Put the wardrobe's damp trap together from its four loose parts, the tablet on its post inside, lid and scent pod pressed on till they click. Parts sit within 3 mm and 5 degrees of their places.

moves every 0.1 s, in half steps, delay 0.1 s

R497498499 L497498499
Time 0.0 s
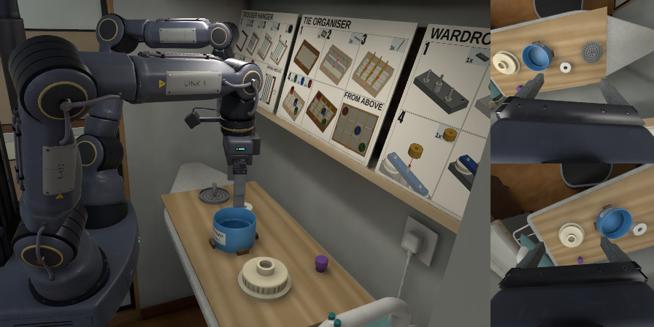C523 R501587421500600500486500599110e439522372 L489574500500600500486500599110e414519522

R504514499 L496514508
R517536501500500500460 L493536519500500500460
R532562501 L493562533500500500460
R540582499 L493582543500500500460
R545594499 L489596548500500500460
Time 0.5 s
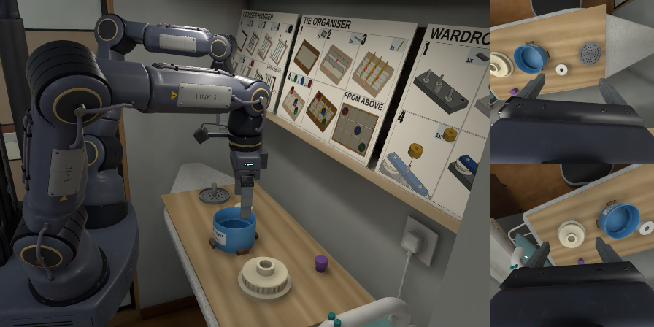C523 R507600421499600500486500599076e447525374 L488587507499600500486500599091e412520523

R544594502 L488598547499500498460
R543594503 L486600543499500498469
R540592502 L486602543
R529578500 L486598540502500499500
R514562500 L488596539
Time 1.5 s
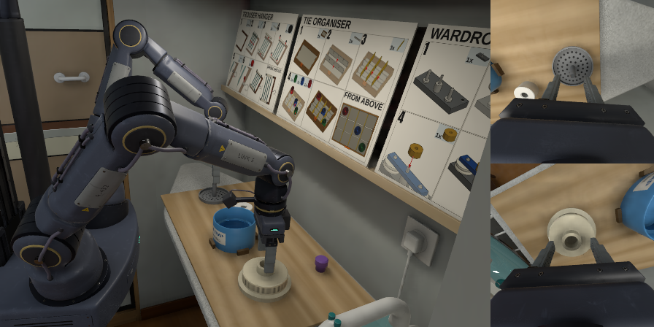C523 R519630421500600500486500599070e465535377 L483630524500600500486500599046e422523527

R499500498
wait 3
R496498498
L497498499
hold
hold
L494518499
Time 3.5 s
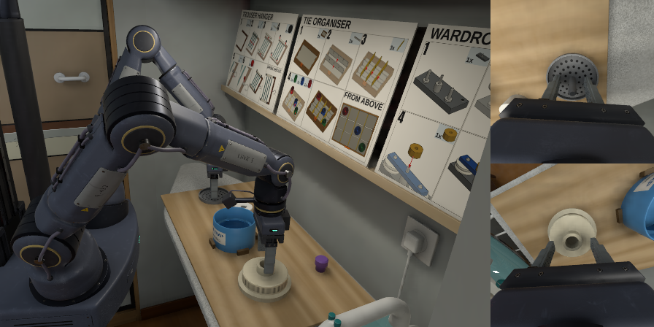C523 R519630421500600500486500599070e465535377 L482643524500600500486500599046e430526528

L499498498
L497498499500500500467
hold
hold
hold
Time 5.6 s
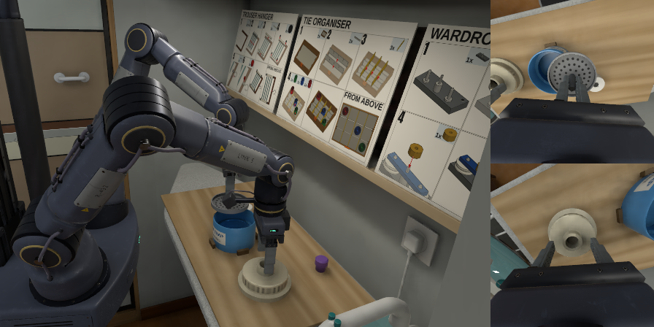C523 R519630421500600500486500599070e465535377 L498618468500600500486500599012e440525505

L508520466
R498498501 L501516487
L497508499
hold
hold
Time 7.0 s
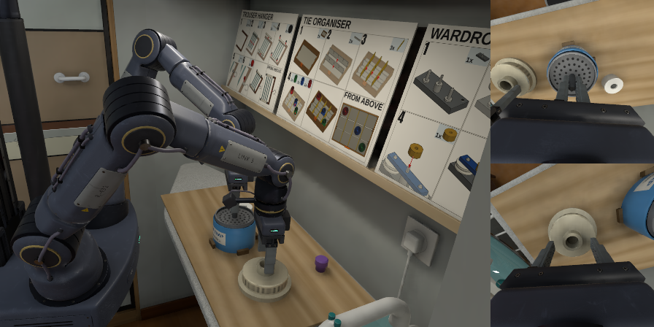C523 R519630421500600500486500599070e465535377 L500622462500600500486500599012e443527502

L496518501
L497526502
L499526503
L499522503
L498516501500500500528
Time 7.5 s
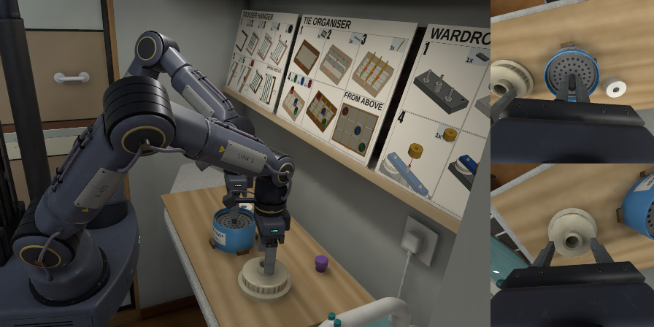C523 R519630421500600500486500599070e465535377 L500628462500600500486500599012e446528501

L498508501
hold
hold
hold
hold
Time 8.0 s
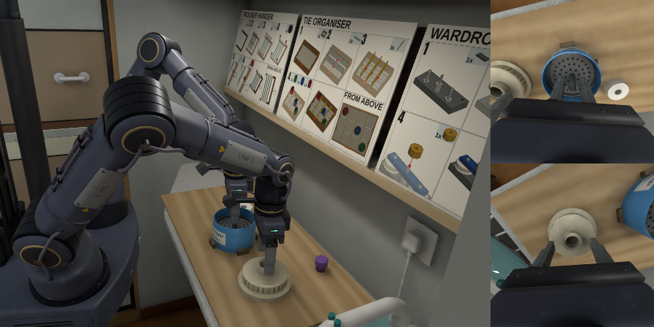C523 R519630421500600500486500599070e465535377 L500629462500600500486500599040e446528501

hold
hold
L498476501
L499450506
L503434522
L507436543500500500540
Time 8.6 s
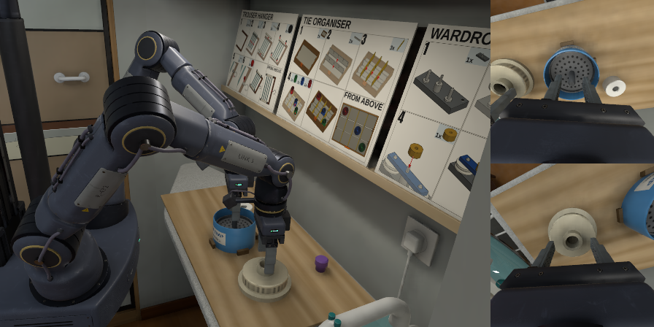C523 R519630421500600500486500599070e465535377 L500622463500600500486500599040e442526503

L514468568500500500540
L518504584500500500540
L515532588500500500540
L512544583500500500540
L510552573500500500531
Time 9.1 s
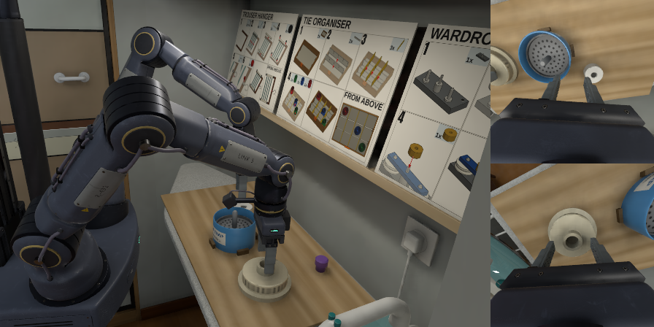C523 R519630421500600500486500599070e465535377 L505621483500600500486500599060e441527512

L509558564
L503554541
L502544521
L501520504
L498506501
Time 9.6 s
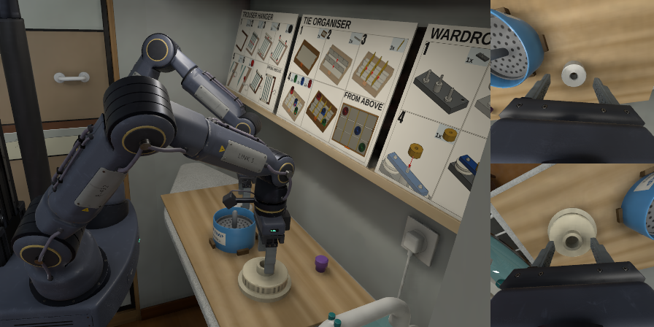C523 R519630421500600500486500599070e465535377 L507635495499600500486500599084e446530515

hold
hold
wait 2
L498520501
L499540503
L498542504
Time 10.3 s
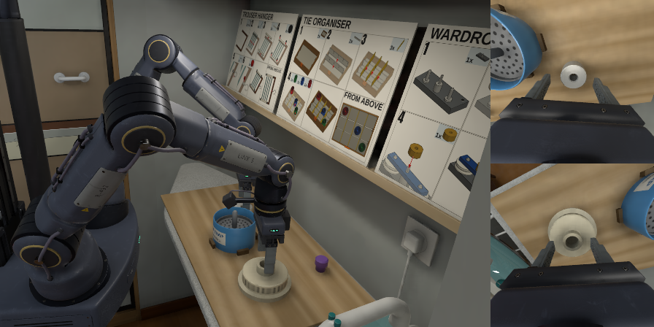C523 R519630421500600500486500599070e465535377 L507638495500600500486500599084e448532515

L498532504
L497516502
hold
hold
L499498498500500500466
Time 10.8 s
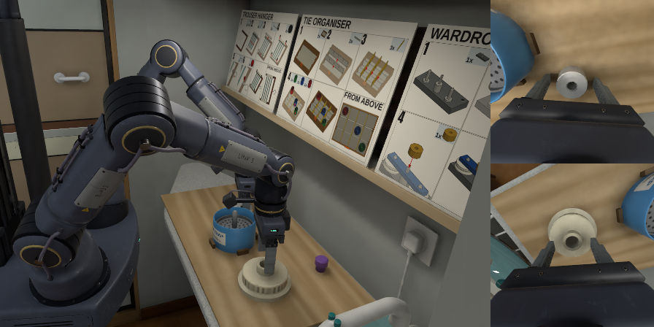C523 R519630421500600500486500599070e465535377 L507644496500600500486500599084e451533515

hold
hold
hold
hold
hold
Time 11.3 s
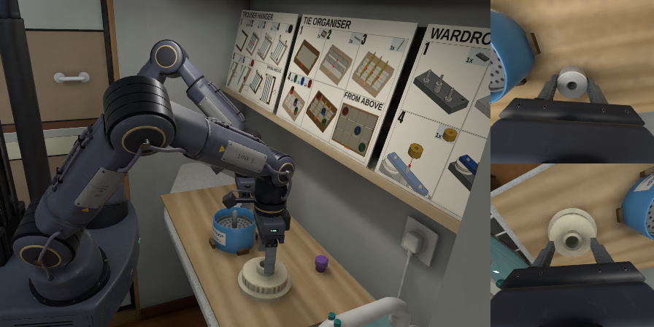C523 R519630421500600500486500599070e465535377 L507644495500600500486500599055e451534515

L498496501
L498478501500500500494
L498454501
L498430489
L495418474
L489418455
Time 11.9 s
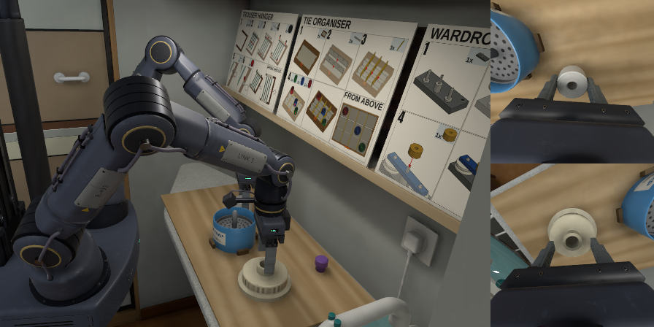C523 R519630421500600500486500599070e465535377 L507633494500600500486500599055e444529515

L484426436
L480440420
L477456412
L481466410
L484474415
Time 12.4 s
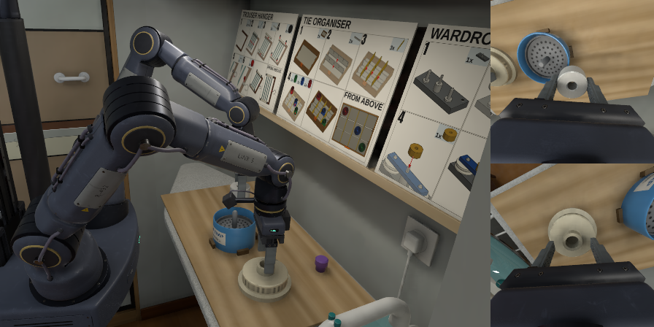C523 R519630421500600500486500599070e465535377 L502616474500600500486500599055e440525507

L491494439
L494510463
L497514485499500498500
L497508499
hold
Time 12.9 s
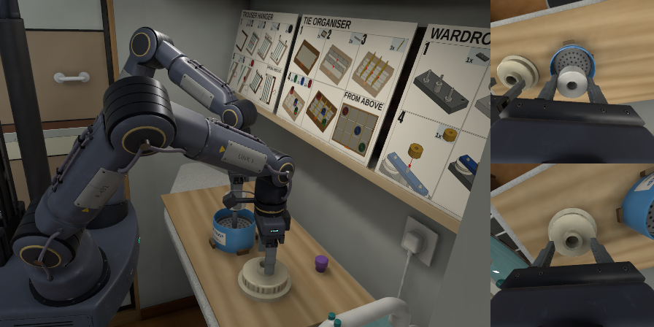C523 R519630421500600500486500599070e465535377 L501616462500600500486500599055e441525502

hold
hold
L497514499
L496530498
L496542498
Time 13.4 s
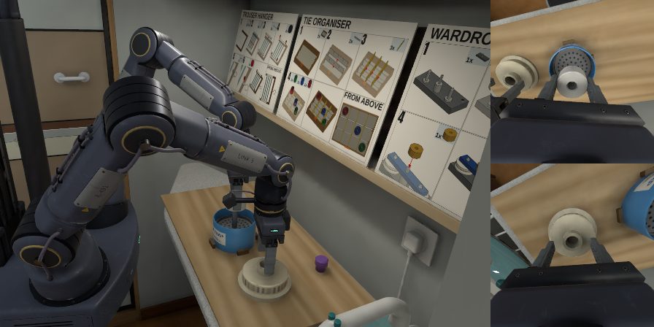C523 R519630421500600500486500599070e465535377 L501619462500600500486500599055e443526502

L496544498
L497544499
L500538500
L498530501
L497520502500500500515
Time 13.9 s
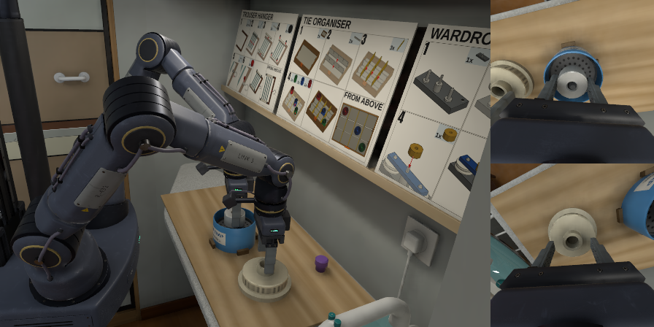C523 R519630421500600500486500599070e465535377 L501631461500600500486500599055e447529500

L497510502
hold
hold
hold
hold
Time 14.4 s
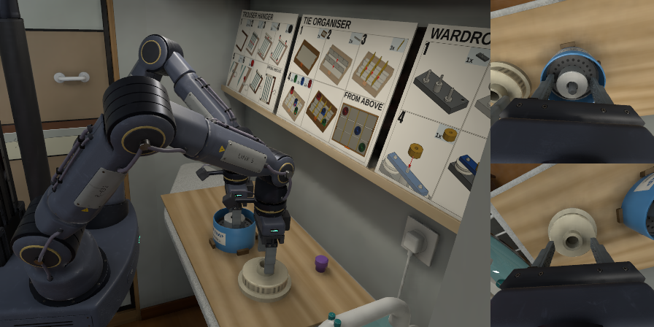C523 R519630421500600500486500599070e465535377 L500633462500600500486500599070e448529499

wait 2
R500512500 L497474499
R503524501 L495446503
R502524499 L485426517
R500518500500500500460e511512495 L474418537
R498510501500500500460 L458426557
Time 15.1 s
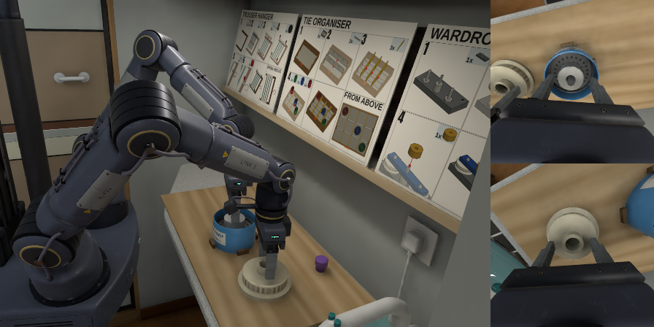C523 R520635420499600500486500599070e468537377 L498621464500600500486500599070e439524505

R498502501500500500460 L448442573
R498498501 L443460581
R498498501499500498460 L440472583
R498498501499500498460 L437480585
R497498499500500500490 L432486586
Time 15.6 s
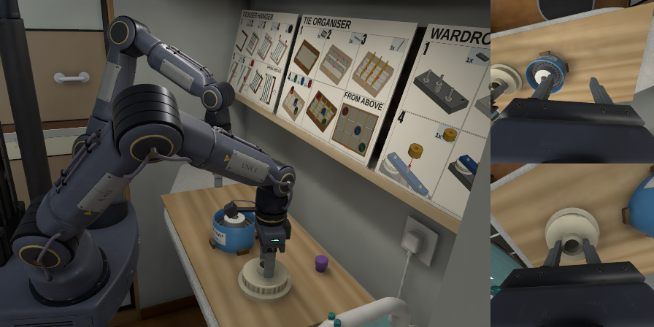C523 R520636420500600499486501599040e468538377 L484608485500600500486500599070e417519519

R497500499500500500490 L432490581
R498496501502500499490 L438490573
R500476500 L451492559
R498452501 L463494546
R492426510 L481496525
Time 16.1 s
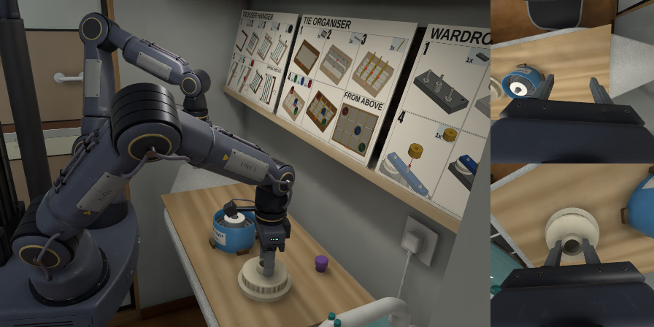C523 R520632420500600500486500599039e466536376 L469606504500600499486501599070e397520526

R485412524
R476416547
R467428565
R463444578
R459456583
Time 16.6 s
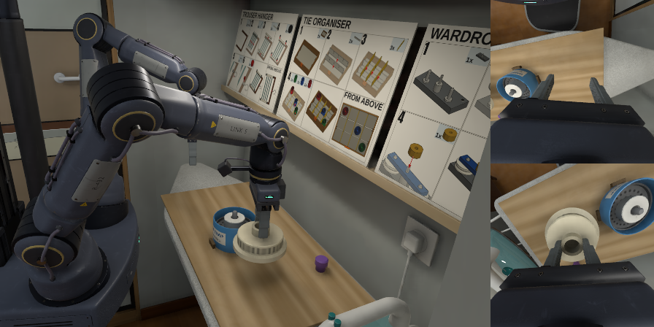C523 R514612432500600500486500599039e460530382 L467605506500600500486500599070e396520526

R459470583
R459480580500500500500e512500536 L497498499
R469498562
R482512538
R491514516
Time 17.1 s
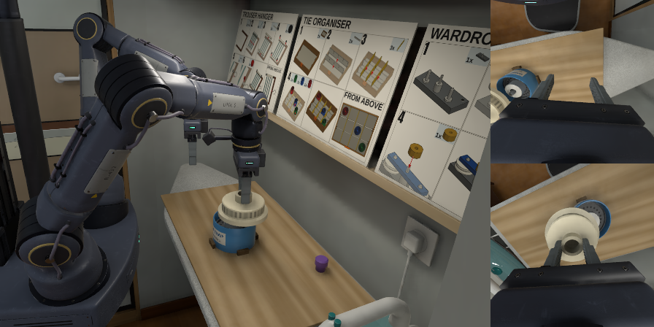C523 R505607452500600499486501599039e462530390 L467605506500600500486500599070e396520526

R498508504
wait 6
R497498499
hold
hold
R489504517
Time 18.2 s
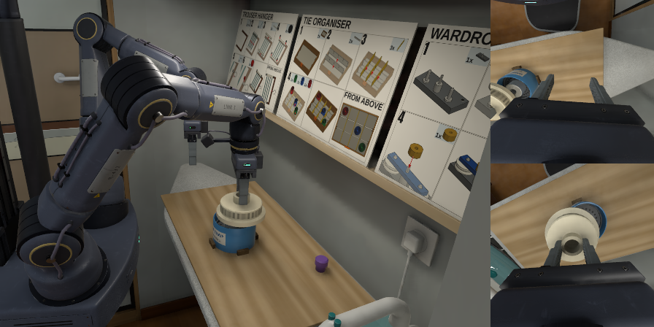C523 R505609453500600500486500599039e462530390 L467605506500600500486500599070e396520526

R482510534
R481516539 L499500498
R483518535
R490520521
R494518506
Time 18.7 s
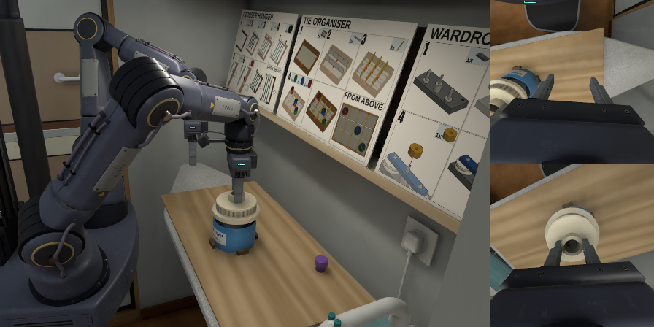C523 R501613462500600500486500599039e465531397 L467605506500600500486500599070e397520526

R497518499
R499516498
R499514498
R499510498
R498506497
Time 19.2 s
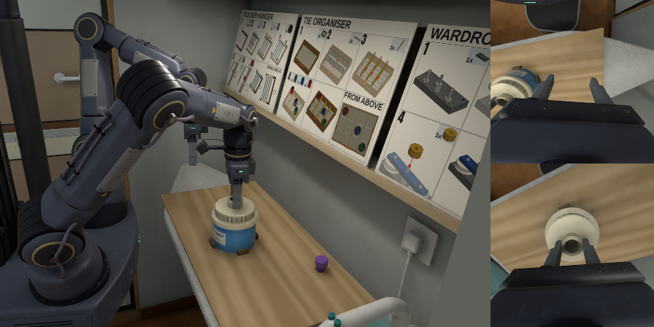C523 R501618462500600500486500599039e466532397 L467605506500600500486500599070e397520526

hold
R499498498
hold
hold
R497506499
R497512499
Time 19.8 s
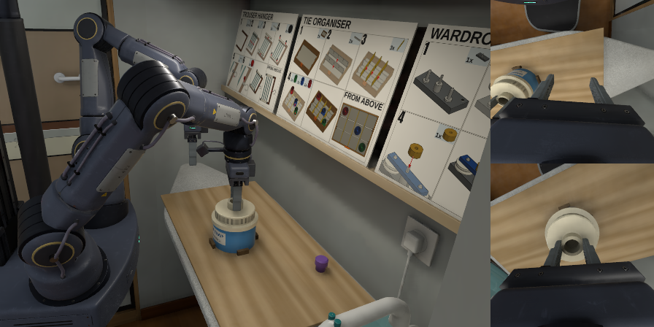C523 R501619462500600500486500599039e466533397 L467605506500600500486500599070e397520526

R499516498
R499520498
R499520498
hold
R499512498
R499504498
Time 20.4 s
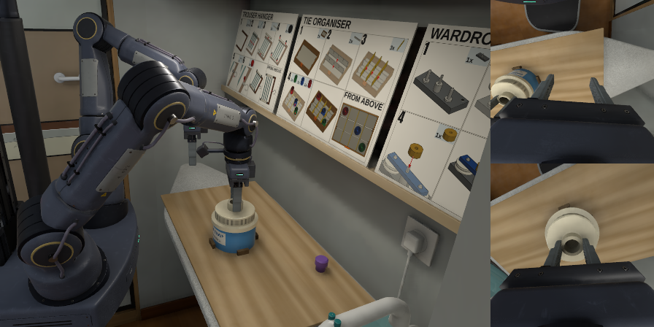C523 R501619462500600500486500599039e467533398 L467605506500600500486500599070e397519526

R496494498
R496488498
R497486499
hold
R497494499
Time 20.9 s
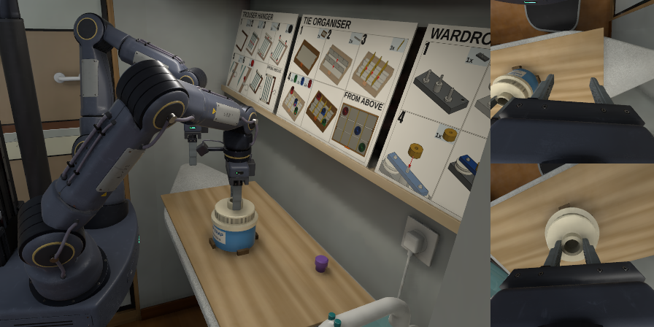C523 R501618462500600500486500599039e466532397 L467605506500600500486500599070e397520526

hold
hold
R499504498
R499510498500500500525
hold
hold
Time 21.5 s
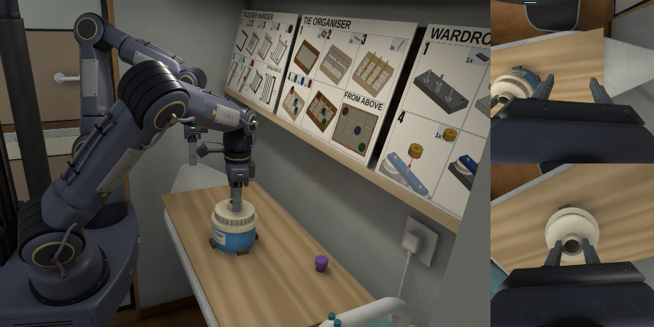C523 R501619462500600500486500599048e466532397 L467605506500600500486500599070e397519526

hold
hold
hold
R499496498
R501472497
R510448493
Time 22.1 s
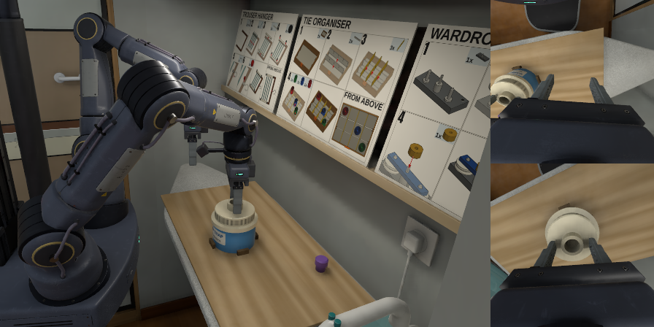C523 R501616462500600500486500599064e465532397 L467605506500600500486500599070e397520526

R542452477e503504483
R576474459501500497500e519516482
R595506451e531526489
R598526452499500496500e539532493
R594538450 L497498499
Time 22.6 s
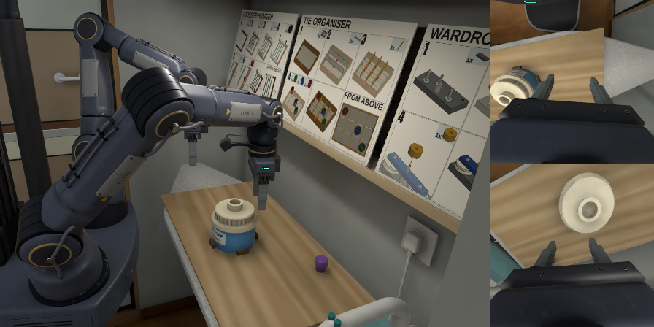C523 R521613452502600500486500599064e471537394 L467605506500600500486500599070e397519526

R589544450501500494500
R590550452501500494500
R592552453501500494500
R587550454
R583548452499500496500
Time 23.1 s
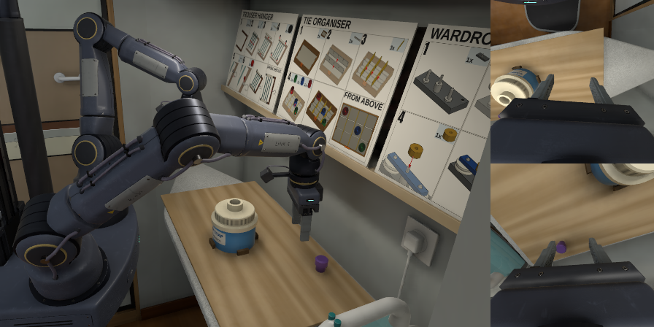C523 R546626439505600501486500599064e482549393 L467605506500600500486500599070e396519526

R562540463
R537530480
R516516494501500497500
hold
R497498499
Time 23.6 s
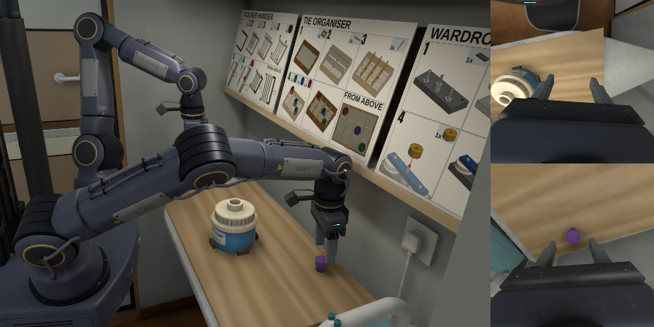C523 R556633434506600501486500599064e487557394 L467605506500600500486500599070e396519526

hold
R497502499
R495516503
R494530506
R495532503
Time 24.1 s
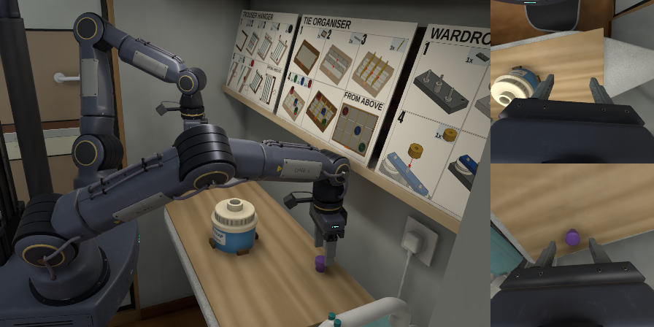C523 R556637435507600501486500599064e488558394 L467605506500600500486500599070e396519526

R496526501
R497514499
hold
hold
R497498499500500500460
R497498499500500500460
R497498499500500500460
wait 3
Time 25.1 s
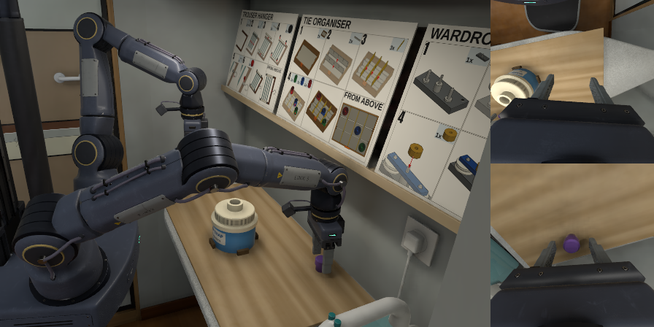C523 R555641435506600501486500599064e488559394 L467605506500600500486500599070e396519526

R499498498500500500460
R499498498500500500460
R499498498500500500468
hold
R497496502
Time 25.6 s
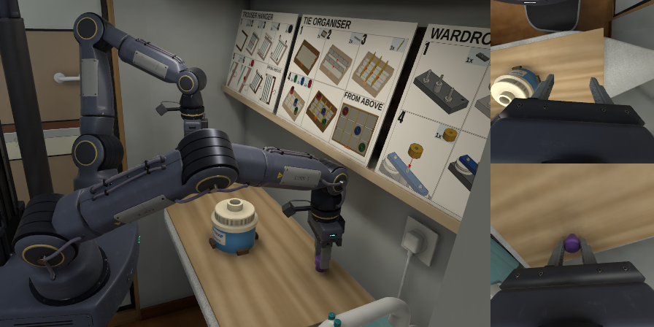C523 R555641435506600500486500599030e488559394 L467605506500600500486500599070e396519526

R491480504
R481460508
R462448518e477466491
R442444529
R430442532
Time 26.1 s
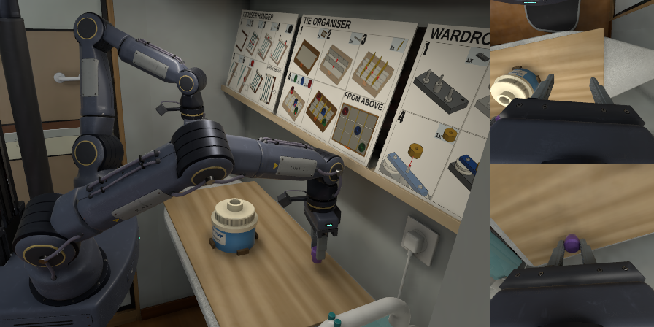C523 R549632438507600500486500599030e483551393 L467605506500600500486500599070e396520526

R425440535
R419444537
R415448538
R415452538
R414450540
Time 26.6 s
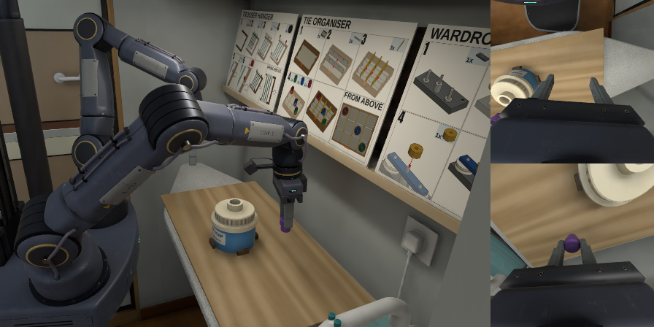C523 R528617448507600501486500599030e471537393 L467605506500600500486500599070e396520526

R415452542
R418456543
R421464540
R425472538e477484506
R444494528
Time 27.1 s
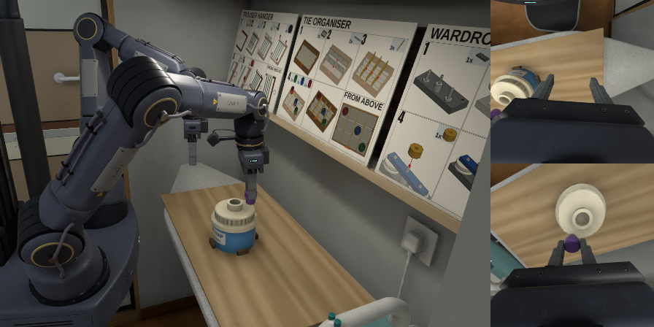C523 R506606460507600500486501599030e461529394 L467605506500600500486500599070e396520526

R468512514
R484514506
R494508499
hold
R499500498
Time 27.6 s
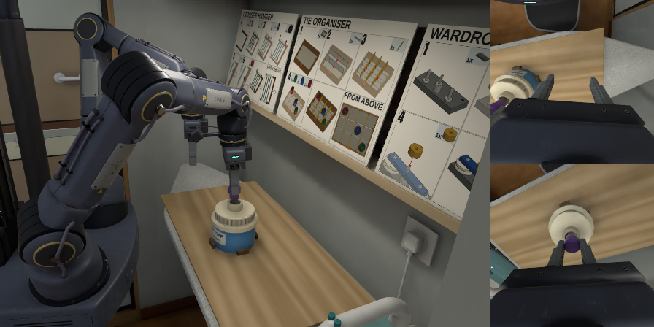C523 R500608463506600500486501599030e461529395 L467605506500600500486500599070e396520526

hold
hold
R499504498
R499512496
R501516497
R502514499
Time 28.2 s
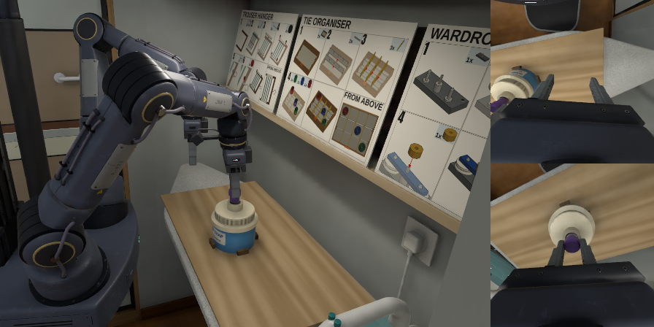C523 R500611462506600500486500599030e462529395 L467605506500600500486500599070e396520526

R499508498
hold
hold
hold
R499506498
R499516498
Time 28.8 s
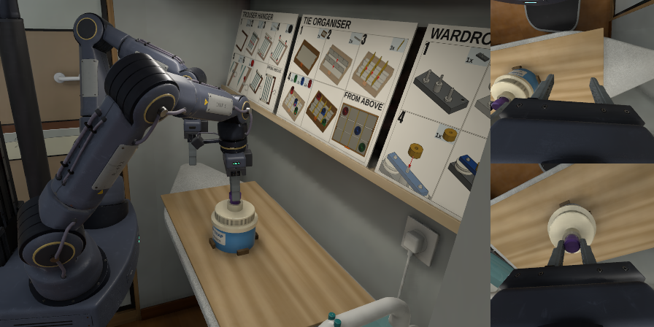C523 R500612462506600500486500599030e462530396 L467605506500600500486500599070e396520526

R501520497
R499518498
R499512498
R499508498500500500500
R499500498
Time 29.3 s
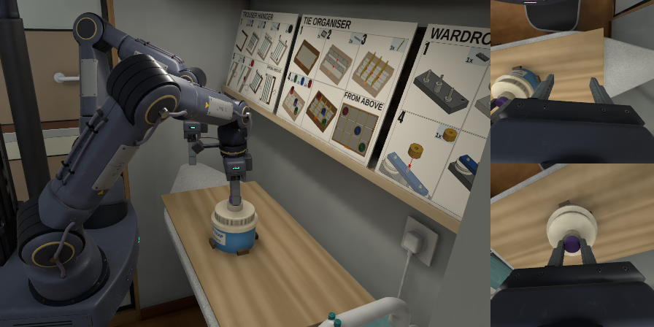C523 R501615462507600501486500599030e463530396 L467605506500600500486500599070e397520526

R498490501
R498488501
hold
hold
hold
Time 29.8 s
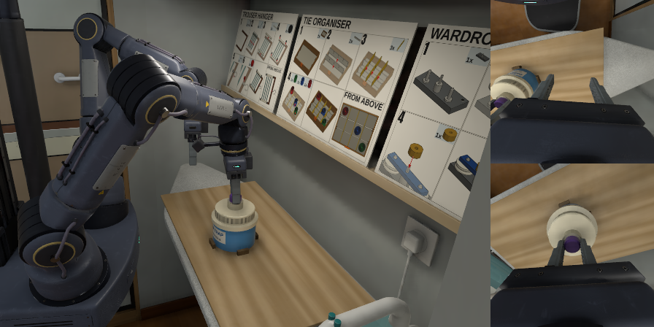C523 R501614462506600500486500599030e463530396 L467605506500600500486500599070e396520526

R499500498
R501504497500500500526
R501504497
hold
hold
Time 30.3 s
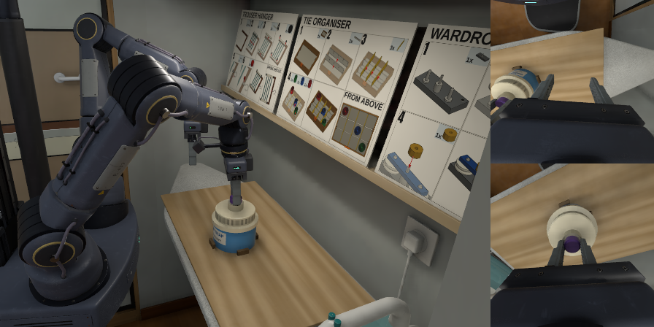C523 R501615462506600501486500599041e463530396 L467605506500600500486500599070e396520526

hold
hold
R496494498
R494470494
R491442487
